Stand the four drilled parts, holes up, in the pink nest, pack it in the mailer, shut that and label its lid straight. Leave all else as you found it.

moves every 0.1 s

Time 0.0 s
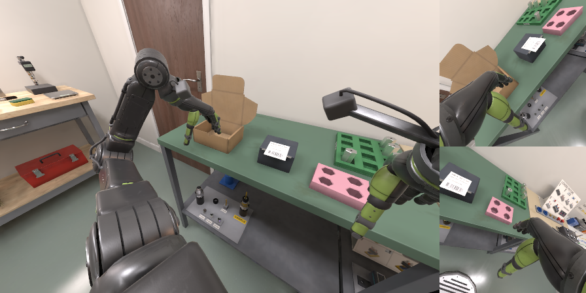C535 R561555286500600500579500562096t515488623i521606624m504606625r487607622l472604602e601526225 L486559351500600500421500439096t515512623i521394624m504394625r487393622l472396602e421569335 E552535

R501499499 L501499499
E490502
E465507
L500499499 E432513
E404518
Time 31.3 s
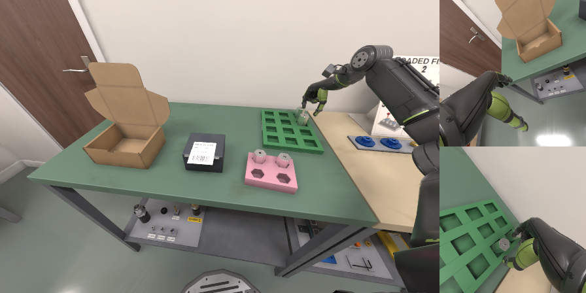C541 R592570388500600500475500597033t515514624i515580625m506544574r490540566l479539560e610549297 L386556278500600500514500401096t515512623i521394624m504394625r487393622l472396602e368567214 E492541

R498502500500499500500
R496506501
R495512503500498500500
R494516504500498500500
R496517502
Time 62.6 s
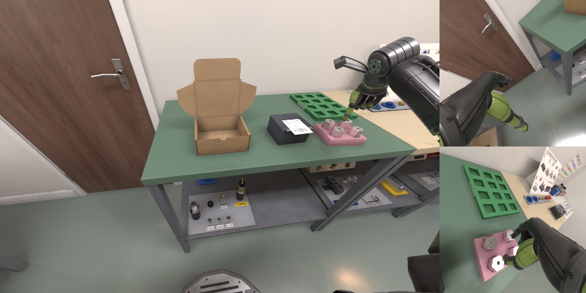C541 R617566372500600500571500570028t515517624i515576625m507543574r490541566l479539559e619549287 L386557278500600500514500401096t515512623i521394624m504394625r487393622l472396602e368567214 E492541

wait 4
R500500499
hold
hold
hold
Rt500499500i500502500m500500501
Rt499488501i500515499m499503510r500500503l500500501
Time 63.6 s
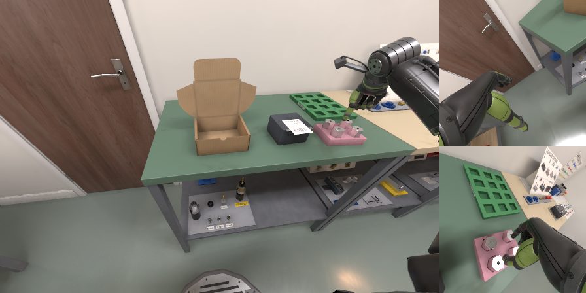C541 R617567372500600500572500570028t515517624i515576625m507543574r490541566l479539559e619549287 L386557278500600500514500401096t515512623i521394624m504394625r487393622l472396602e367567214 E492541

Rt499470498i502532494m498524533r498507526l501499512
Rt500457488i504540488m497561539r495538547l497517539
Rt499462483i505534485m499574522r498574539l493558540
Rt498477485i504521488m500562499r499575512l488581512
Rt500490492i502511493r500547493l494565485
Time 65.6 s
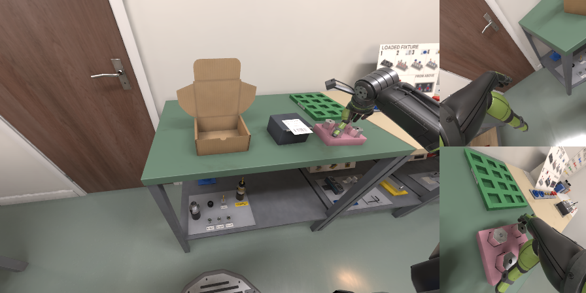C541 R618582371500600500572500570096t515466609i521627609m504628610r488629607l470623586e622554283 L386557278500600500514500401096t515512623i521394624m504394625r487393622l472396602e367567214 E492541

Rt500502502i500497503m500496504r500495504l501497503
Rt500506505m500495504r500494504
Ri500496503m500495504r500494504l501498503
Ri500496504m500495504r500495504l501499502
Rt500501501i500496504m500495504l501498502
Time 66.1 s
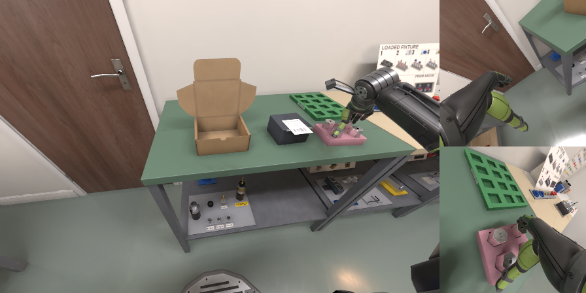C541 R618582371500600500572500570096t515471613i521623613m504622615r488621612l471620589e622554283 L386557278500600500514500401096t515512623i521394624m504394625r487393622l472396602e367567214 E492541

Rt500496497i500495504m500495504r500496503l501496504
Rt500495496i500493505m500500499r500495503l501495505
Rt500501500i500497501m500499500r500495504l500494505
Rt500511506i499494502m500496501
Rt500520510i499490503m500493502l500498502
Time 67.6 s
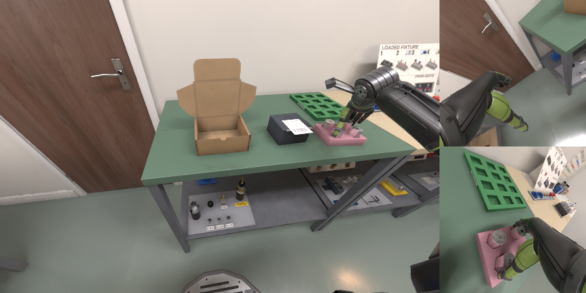C541 R618581372501600501572499570096t515487621i523607622m503615621r487608621l471605602e621554283 L386557278500600500514500401096t515512623i521394624m504394625r487393622l472396602e368568214 E492541

Rt500519503
Rr501499500
Ri496487503r501499501
Rm503482503
Rt500517503r501498501
hold
hold
Ri495487503
Rt499517502
Rr502497501
Rt499516502
R500504499m503481504
Rt499515502
hold
Ri494486503m504480504
Rt498514502r502496501
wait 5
Rr502496501
Rm504479504
Ri493486503r503495501
hold
hold
hold
hold
Ri493485503r503495502
Rm504478504
hold
hold
hold
hold
Rr503495501
Ri492486503
R500503499
R500499499i492485503
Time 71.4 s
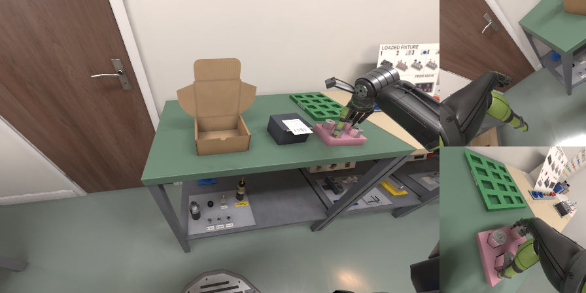C541 R618581371501600500572499570096t515488622i522608622m503616621r487607622l471605602e621554283 L386557278500600500514500401096t515512623i521394624m504394625r487393622l472396602e368567214 E492541

R500491499m505478504
R500479500e497491504
R496465500r503497501e495487507
R488458498e493486509
R479456497501499500500
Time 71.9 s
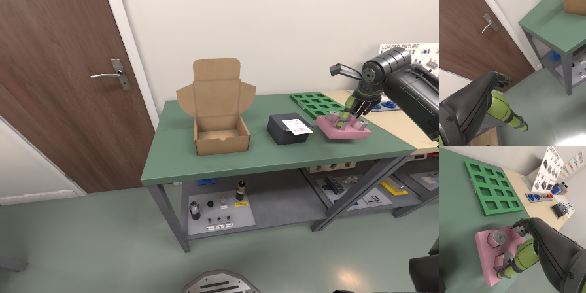C541 R615569371500600500572500570096t517487622i522608622m504615622r487606622l471605602e619549286 L386557278500600500514500401096t515512623i521394624m504394625r487393622l472396602e367567214 E492541

R471456496t496515502
R465456496500499499500
R463457495
R463457495500499500500
R463459495500498500500r504497500e480474515
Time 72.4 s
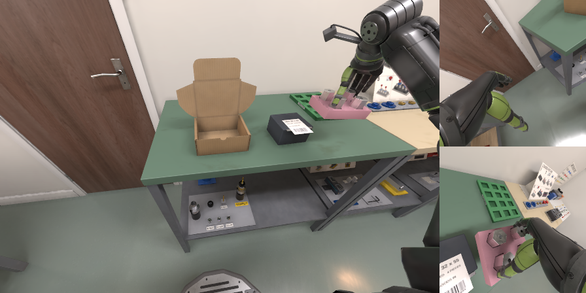C541 R598547369500600501571499571096t516487622i522608622m504615622r487606623l471605602e611540294 L386556278500600500514500401096t515512623i521394624m504394625r487393622l472396602e367567214 E492541

R461466495e481470510
R457479494500499500500e484471505
R454492494500499500500t495515502e486476503
R451502494e486479503
R449508493500499500500e484479503
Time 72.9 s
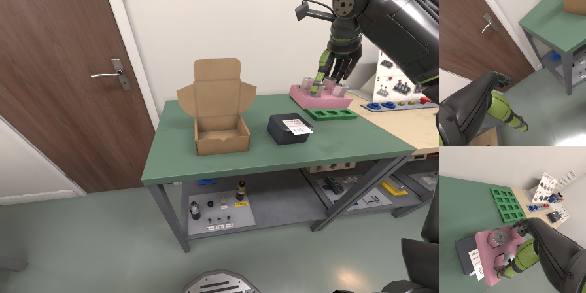C541 R574539366501600501569499572096t516487622i522608622m504615622r487606622l471605602e603527298 L386557278500600500514500401096t515512623i521394624m504394625r487393622l472396602e368567214 E492541

R448509493500499501500m505478504e481478504
R448508494500498501500e477476504
R448509495e473474504
R449509494500499500500e469473503
R449509493500499500500e467476504
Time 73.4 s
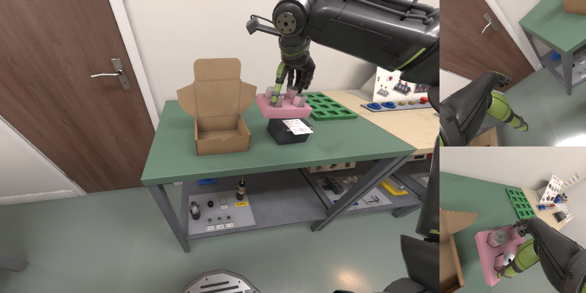C541 R546546363501600500567499574096t515487622i522608622m504615622r487606622l471605602e590514300 L386557278500600500514500401096t515512623i521394624m504394625r487393622l472396602e368567214 E492541

R450509493i492485503e466485508
R449508493500499500500e464493512
R449509493e462497512
R448509493500498501500m505477503e458491507
R450509494e457491504
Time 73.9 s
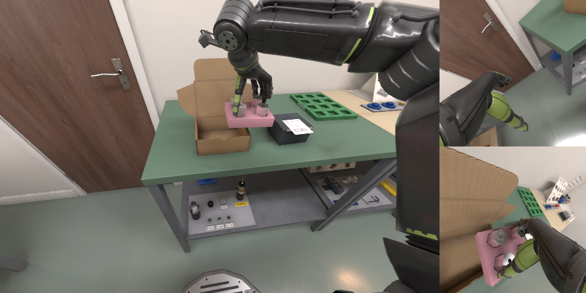C541 R518552360501600500566500575096t515487622i522608622m504615622r487605622l471605602e570509305 L386557278500600500514500401096t515512623i521394624m504394625r487393622l472396602e368567214 E492541

R453509494t497515502e459497505
R462510495500499500500e466503506
R476507497
R490504498
hold
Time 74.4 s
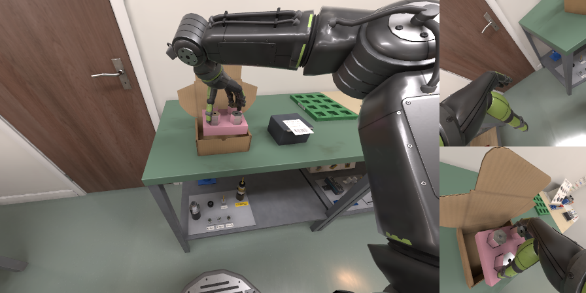C541 R500558358501600500565500576096t516487622i522608622m504615622r487605622l471605602e555509307 L387557278501600500514500401096t515512623i521394624m504394625r487393622l472396602e368567214 E492541

Rm504477503
hold
Ri492485503
hold
R501497499
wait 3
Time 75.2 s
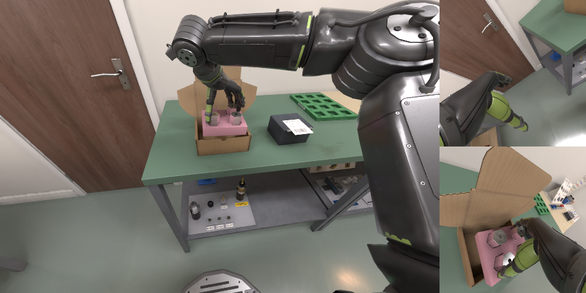C541 R500558358500600500565500576096t516487622i522608622m504615622r487605622l471605602e555509307 L386557278501600500514500401096t515512623i521394624m504394625r487393622l472396602e368567214 E492541

hold
hold
hold
hold
hold
hold
Ri491485503
Rr504498501
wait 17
Rr504498500
hold
hold
hold
hold
hold
hold
hold
Rm504478503
hold
hold
hold
hold
hold
hold
hold
Ri492484503
hold
hold
hold
hold
hold
hold
hold
hold
hold
hold
hold
hold
R501498500
R500499502
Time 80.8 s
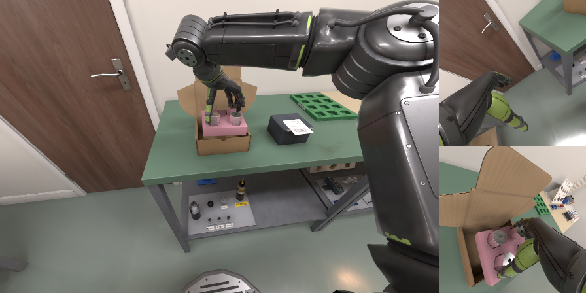C541 R500558358500600500565500576096t516487622i521608622m504615622r487606622l471605602e555509307 L386557278501600500514500401096t515512623i521394624m504394625r487393622l472396602e368567214 E492541

R499500506
R498501511
R497503515
R498508513501499500500
R499513507
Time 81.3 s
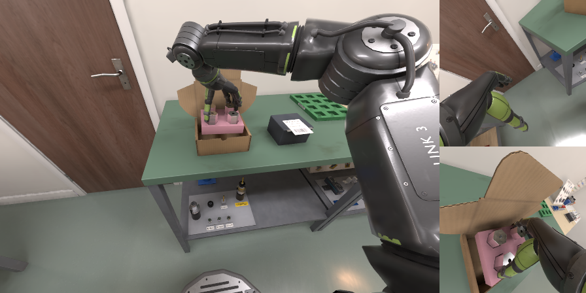C541 R498561364501600500564500576096t516487622i521608622m504615622r487606622l471605602e552513309 L386557278501600500514500401096t515512623i521394624m504394625r487393622l472396602e368567214 E492541

R501516503
R501519500
R501522499e499506503
R501524499
R501522498500500500500
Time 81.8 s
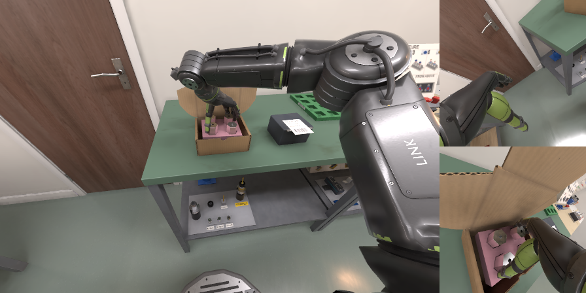C541 R498573365500600500564499577096t516487622i521608622m504615622r487606622l471605602e552517312 L386557278501600500514500401096t515512623i521394624m504394625r487393622l472396602e368567214 E492541

R501518499
R501513499
R501507499
R502504499
R502505499
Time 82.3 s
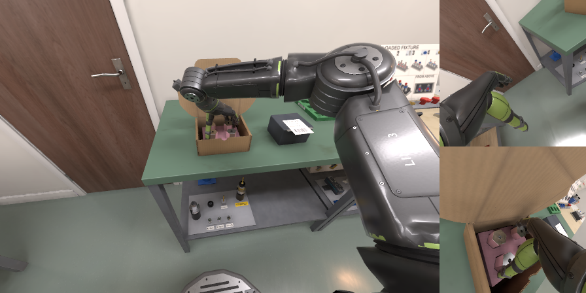C541 R498579365501600501564499577096t515487622i521608622m504615622r487606622l471605602e552520313 L387557278501600500514500401096t515512623i521394624m504394625r487393622l472396602e368567214 E492541

hold
hold
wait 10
R501500500500500500500
hold
Rt498515502
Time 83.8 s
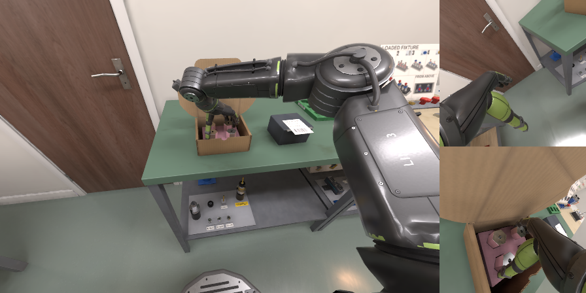C541 R498579365501600501564499577096t515487622i521608622m504615622r487606622l471605602e551520313 L387557278500600500514500401096t515512623i521394624m504394625r487393622l472396602e368567214 E492541

hold
R501499500500500500500
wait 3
Rt498514502i495485503m502483503r502498500
Rt498506501i497494502m502491502r502499500
Rt500499500i500501500m500501500r500501500
Rt500497499i500503498m501502498r500503499l500503498
Rt500496499i499504497m501504497r501505497l500505497
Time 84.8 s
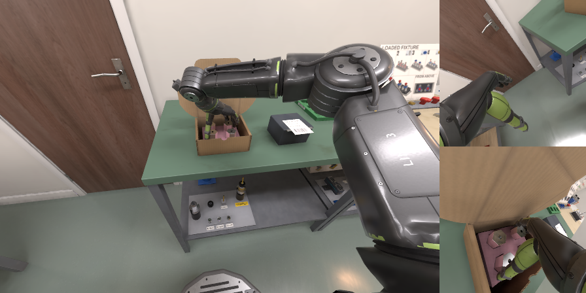C541 R498579365502600501564499577096t515483621i522610621m503618621r486608621l471606601e551520313 L387557278501600500514500401096t515512623i521394624m504394625r487393622l472396602e368567214 E492541

Rt500491496i499511492m501509492r501510494l500510493
R501499499t501487491i499516489m500509492r501512492l500509493
Rt504489491i499516488m500502497l500505496
Rt498497496i500504498m500495503r500503498
Rt498502501i500495505m500494504
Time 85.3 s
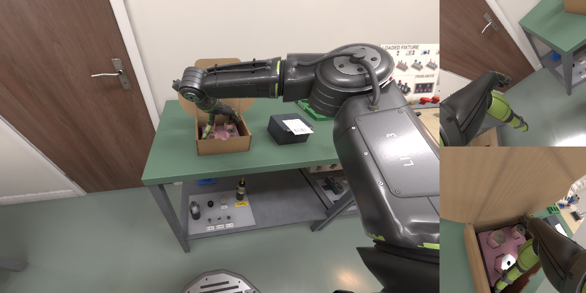C541 R498579365501600501564499577096t516471613i521626610m504622616r487620614l471616594e551520313 L386557278501600500514500401096t515512623i521394624m504394625r487393622l472396602e368567214 E492541

Rt498504503i501493507
Rt500503502i500493505m500498501
Ri500496502
hold
Rm500498501
R501499499
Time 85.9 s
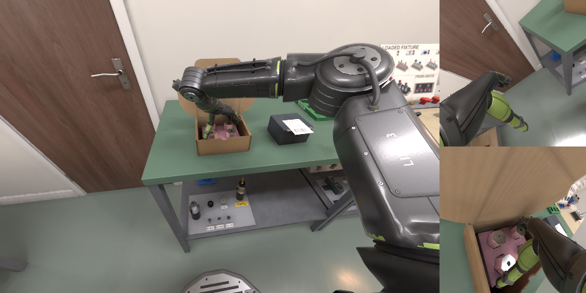C541 R498579365501600501564498577096t515475616i521618616m504620617r487619614l471616594e551520313 L386557278501600500514500401096t515512623i521394624m504394625r487393622l472396602e368567214 E492541

R502497499500500501500
R502489498
R502479497m500499500
R502469496
R503463493m500500499
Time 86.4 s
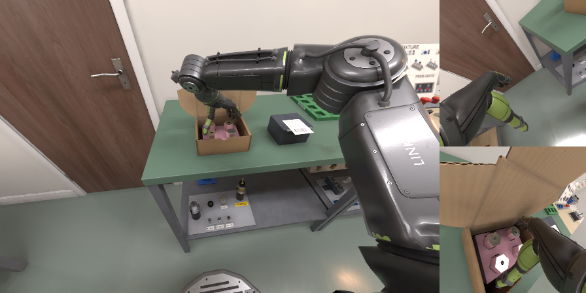C541 R499571364501600501564499577096t515475616i521618616m504618618r487619614l471616594e552517312 L386557278501600500514500401096t515512623i521394624m504394625r487393622l472396602e368567214 E492541

R502467493m500501500
R501476495m500501500
R501487497e498492495
R501495499
hold
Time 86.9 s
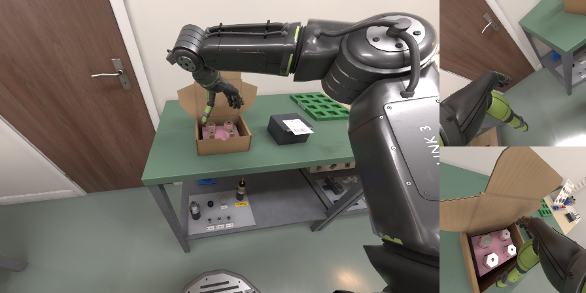C541 R499561362501600501564499577096t515475616i521618616m504619618r487619614l471616594e553512309 L386557278500600500514500401096t515512623i521394624m504394625r487393622l472396602e368567214 E492541

hold
hold
hold
hold
R502499499
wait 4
L501499500
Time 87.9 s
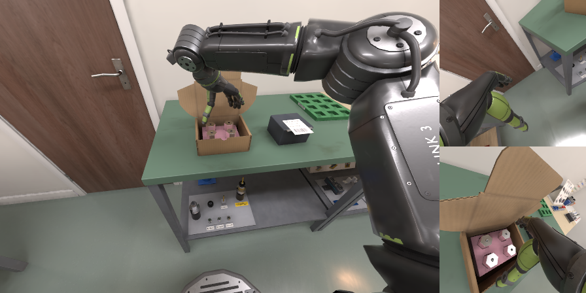C541 R499561362501600501564499577096t515475616i521618616m504619618r487619614l471616594e553512309 L386557278501600500514500401096t515512623i521394624m504394625r487393622l472396602e368567214 E492541

L501499502
L501498504501500500500
L501498505502500500500
L501498507502500500500
L501498509503499499500e500501505
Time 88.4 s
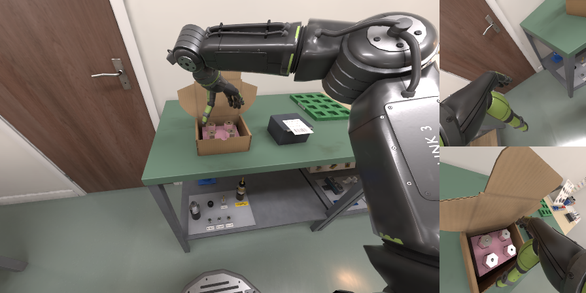C541 R499561362501600501564499577096t515475616i521618616m504619618r487619614l471616594e553512309 L386557282501600502514502401096t515512623i521394624m504394625r487393622l472396602e368567214 E492541

L501498510503499499500e500502506
L501498512504500500500e500501505
L501498514504500500500e499501502
L501497515505499500500e500499504
L501496517505499500500e499501504
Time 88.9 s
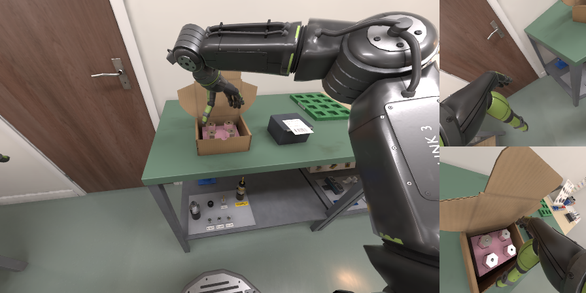C541 R499561362501600501564499577096t515475616i521618616m504619618r487619614l471616594e553512309 L386556289501600510515509402096t515512623i521394624m504394625r487393622l472396602e368567217 E492541

L501496519506499500500e499501504
L500497520506499500500e499501504
L500496520506499500500e499500505
L500496521507499501500e500499507
L500496523507499501500e499500505
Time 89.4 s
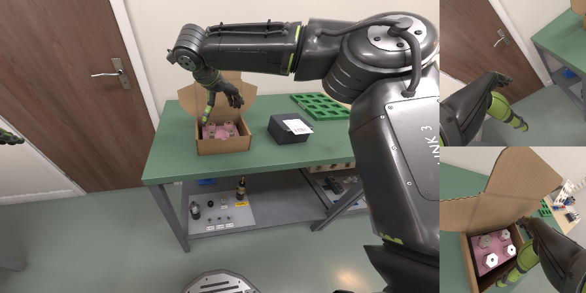C541 R499561362501600501564499577096t515475616i521618616m504619618r487619614l471616594e553512309 L386554301501598521517520403096t515512623i521394624m504394625r487393622l472396602e367565220 E492541

L500495523507500501500e499499505
L500495523508500501500e500499507
L500494524508499502500e499499506
L500495525509499503500e499500505
L499495525509500503500e500498507
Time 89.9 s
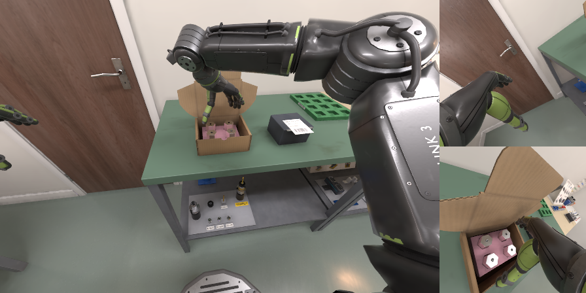C541 R499561362501600501564499577096t515475616i521618616m504619618r487619614l471616594e553512309 L385552315497594534516534407096t515512623i521394624m504394625r487393622l472396602e367563223 E492541

L499494524509500503500e500498507
L498494523509500503500e500499507
L497494524510500504500e500498506
L496493524511500506500e500500506
L494492525512500509500e500501507
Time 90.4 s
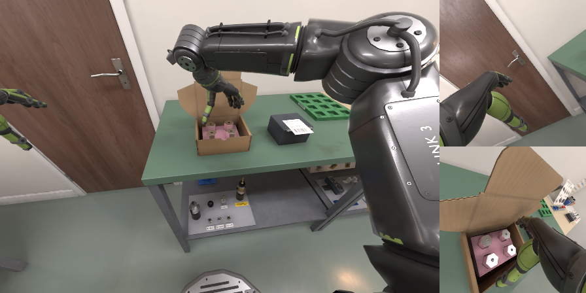C541 R499561362501600501564499577096t515475616i521618616m504619618r487619614l471616594e553512309 L382550329490586550512551415096t515512623i521394624m504394625r487393622l472396602e366561225 E492541

L492491527513500512500e500502508
L490488529514500516500e500504510
L490485530516500521500e501506513
L494482529516500526500e501507514
L500480527516501528500e502507517
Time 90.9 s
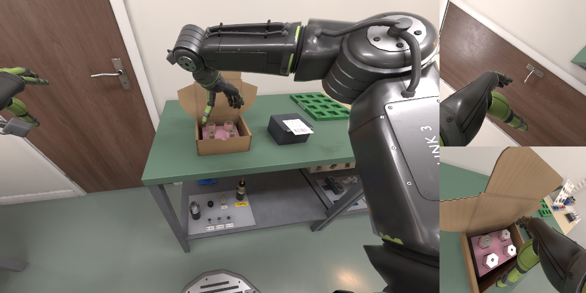C541 R499561362501600501564499577096t515475616i521618616m504619618r487619614l471616594e553512309 L376542346462561570488572431096t515512623i521394624m504394625r487393622l472396602e367563232 E492541

L506478525515501530500e502508517
L513478523514502531500e504508521
L521477522514503532500e504507520
L528479521513503533500e505505522
L535480520513504535500e506502524
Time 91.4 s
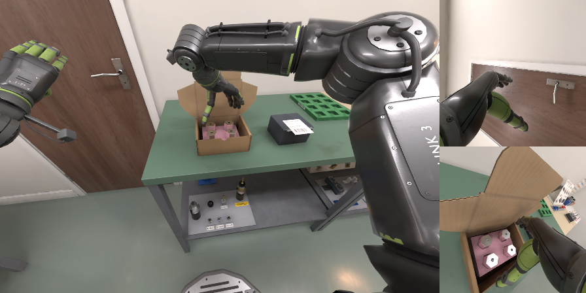C541 R499561362501600501564499577096t515475616i521618616m504619618r487619614l471616594e553512309 L385529359444512582443566451096t515512623i521394624m504394625r487393622l472396602e369567243 E492541

L542482519512505536500e506501523
L549486517511505537500e507501524
L555490516511506538500e508501524
L560496515511507539500e509498525
L564502513510507540500e510496525
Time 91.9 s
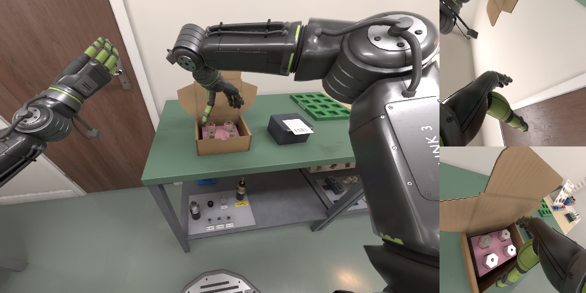C541 R499561362501600501564499577096t515475616i521618616m504619618r487619614l471616594e553511308 L414522369464460584407518469096t515512623i521394624m504394625r487393622l472396602e373566257 E492541

L565509512509507541500e510493524
L565515510509506542500e511491524
L563522509508506542500e512489524
L559526507508506543500
L553530506508506543500
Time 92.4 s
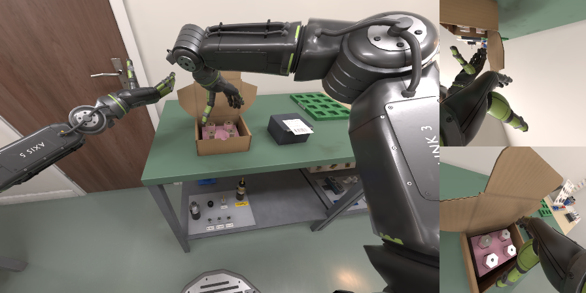C541 R499561362501600501564499577096t515475616i521618616m504619618r487619614l471616594e553512308 L449533374516438577417449476096t515512623i521394624m504394625r487393622l472396602e379561269 E492541

L547534506508505543500e513486520
L539536507509504543500e514486520
L535545508507503544500i500491497e514487519
L529556509504502545500i500481495m502484499e513487515
L518552512506500543500i499487495m502478498e513486514
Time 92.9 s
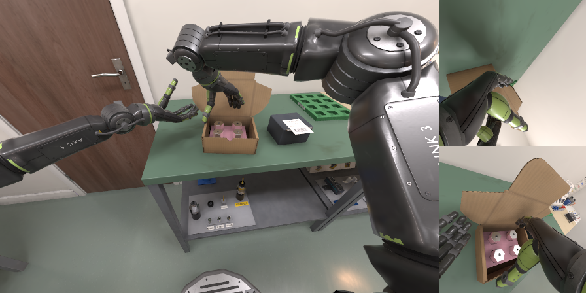C541 R499561362501600500564499577096t515475616i521618616m504619618r487619614l471616594e552511308 L468553378564459566476409467096t515512623i521395624m504395626r487393622l472396602e386552279 E492541

L507530511509500541500i500495498m501491498e513480512
L501523509510499539500i500499500m500499499e513478511
L495521509510498538500i500501500m499501500e513481510
L491515511509498535500e512481508
L488512511509496533500m500502500e512484508
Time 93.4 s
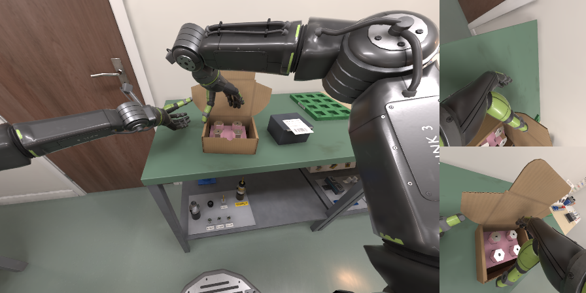C541 R499561362501600501564499577096t515475616i521618616m504619618r487619614l471616594e552511308 L467568385577499563539422451096t515512623i521394624m504393625r487393622l472396602e392543284 E492541

L485505510509495531500m500501500e510483505
L483500508509494528500e509483503
L482495506509494525500e508484502
L482490503510493522500e506487501
L483487502510492520500e505487500
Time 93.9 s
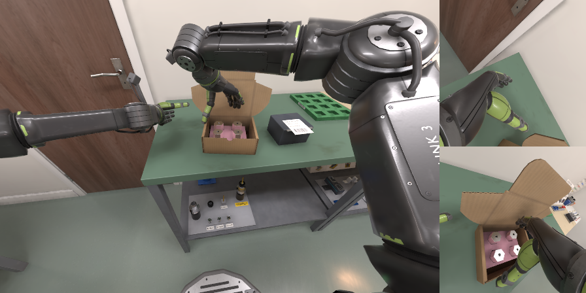C541 R499561362501600501564499577096t515475616i521618616m504619618r487619614l471616594e552512308 L457568389564522574575460447096t515512623i521394624m504393625r487393622l472396602e396534286 E492541

L484485501509492517500e505488500
L486483499510493514500e504488498
L487483497510494511500e503490498
L489482496509494509500e502492498
L491482496508495508500e502492498
